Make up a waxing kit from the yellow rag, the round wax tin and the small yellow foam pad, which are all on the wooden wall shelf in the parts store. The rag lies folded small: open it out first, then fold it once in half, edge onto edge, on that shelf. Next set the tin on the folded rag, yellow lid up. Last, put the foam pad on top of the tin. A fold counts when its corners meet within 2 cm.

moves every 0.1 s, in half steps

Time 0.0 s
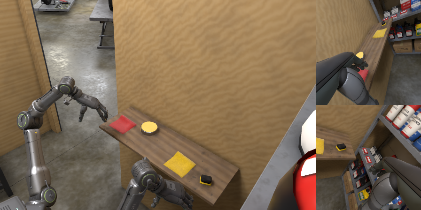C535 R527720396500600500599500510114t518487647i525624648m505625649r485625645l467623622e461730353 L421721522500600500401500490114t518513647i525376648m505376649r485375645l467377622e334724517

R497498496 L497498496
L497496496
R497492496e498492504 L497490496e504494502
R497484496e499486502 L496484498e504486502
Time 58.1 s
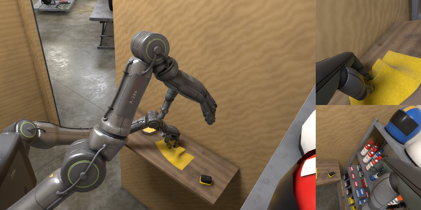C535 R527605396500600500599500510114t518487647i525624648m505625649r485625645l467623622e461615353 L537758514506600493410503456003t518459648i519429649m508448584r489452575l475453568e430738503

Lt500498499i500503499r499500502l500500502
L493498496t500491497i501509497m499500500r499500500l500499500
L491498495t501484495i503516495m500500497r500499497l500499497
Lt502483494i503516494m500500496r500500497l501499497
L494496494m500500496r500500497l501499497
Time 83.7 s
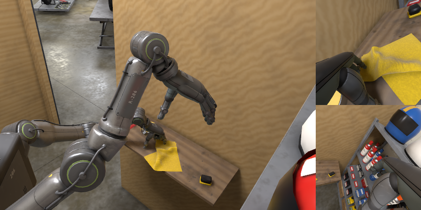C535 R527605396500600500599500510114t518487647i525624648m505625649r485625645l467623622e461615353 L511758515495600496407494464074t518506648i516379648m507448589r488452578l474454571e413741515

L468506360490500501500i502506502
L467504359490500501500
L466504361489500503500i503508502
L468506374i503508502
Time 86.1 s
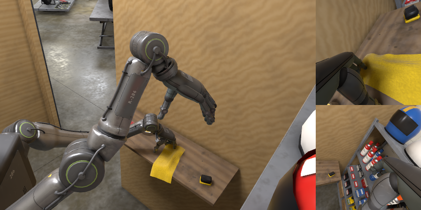C535 R527605396500600500599500510114t518487647i525624648m505625649r485625645l467623622e461615354 L528757508490599505407493465073t518506648i517382649m507448589r488452578l474454571e431741499

L565508585
L558506579i501499500
L546502566
L528480545
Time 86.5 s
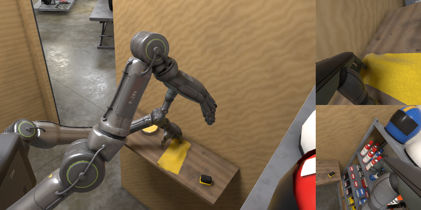C535 R527605395500600500599500510114t518487647i525624648m505625649r485625645l467623622e461615353 L536757519490599505407492465073t518506648i517381649m507448589r488452578l474454571e437732501

L507454522502496501500i501500500
L472428496503492499500
L443408476504486493500i500501500
L415404463505480491500i500501500
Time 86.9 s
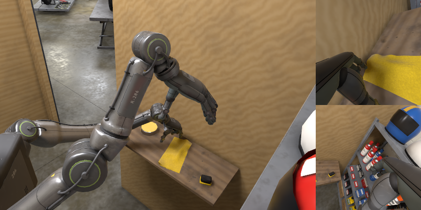C535 R528605396500600500599500510114t518487647i525624648m505625649r485625645l467623622e461615353 L534748520491599506408494461073t518506648i518382649m507448589r488452578l474454571e437729503

R490498493 L404408460506476489500
L412420462505478491500
L428438468503482495500
L454460480501488498500
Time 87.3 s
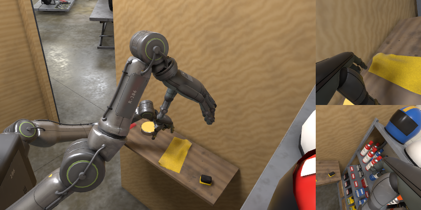C535 R527605396500600500599500510114t518487647i525624648m505625649r485625645l467623622e461615353 L521736515496600508413501450073t518506648i518382649m507448589r488452578l474454571e431731508

hold
hold
hold
L496494495500500500500
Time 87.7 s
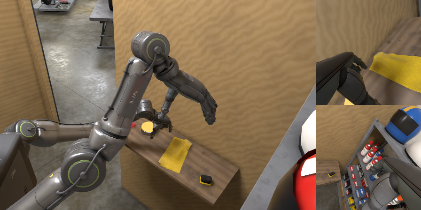C535 R528605396500600500599500510114t518487647i525624648m505625649r485625645l467623622e461615353 L519734514496600507414500449073t518506648i518382649m507448589r488452578l474454571e431731508

hold
hold
L514516508499506502500
L533536520497510505500
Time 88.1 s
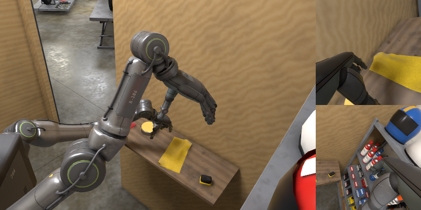C535 R527605396500600500599500510114t518487647i525624648m505625649r485625645l467623622e461615353 L520735515495600507413500450073t518506648i518382649m507448589r488452578l474454571e431731508

L554562534495518509500
L569574541495522509500
L569578541495522509500
L561574535496520507500
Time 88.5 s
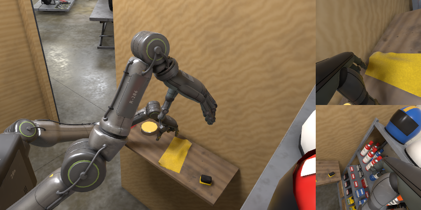C535 R528605396500600500599500510114t518487647i525624648m505625649r485625645l467623622e461615353 L529745520491599505409494458073t518506648i518382649m507448589r488452578l474454571e434729506

L541564524498514504500
L523552512
L509544505501504498500
L497538496
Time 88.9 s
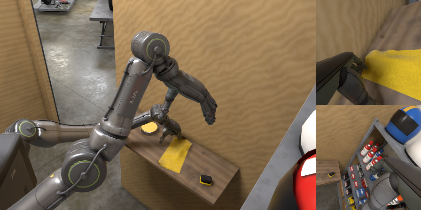C535 R528605396500600500599500510114t518487647i525624648m505625649r485625645l467623622e461615353 L534755524488599505407491464073t518506648i518382649m507448589r488452578l474454571e436729504

L478528477
L457514454
L434510428
L420508412i501504502
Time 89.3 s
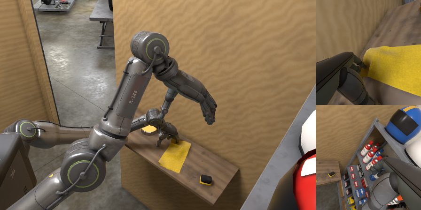C535 R527605396500600500599500510114t518487647i525624648m505625649r485625645l467623622e461615353 L529758517491599506407494464075t518506648i517378648m507448589r488452578l474454571e432735504

L412506403i501506502
L409506399i502508503
L406506400495500504500i502509502
L406506400491500504500i502509502
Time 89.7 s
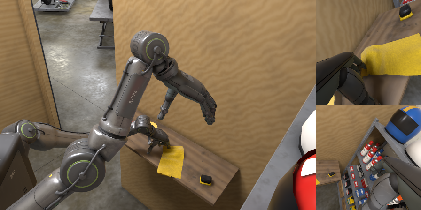C535 R527605396500600500599500510114t518487647i525624648m505625649r485625645l467623622e461615353 L515758502492600506407495464073t518506648i517380649m507448589r488452578l474454571e424746501

L405506401483500502500i502509502
L406506404476498498500
L414506415472498496500i502507502
L425506428474498497500
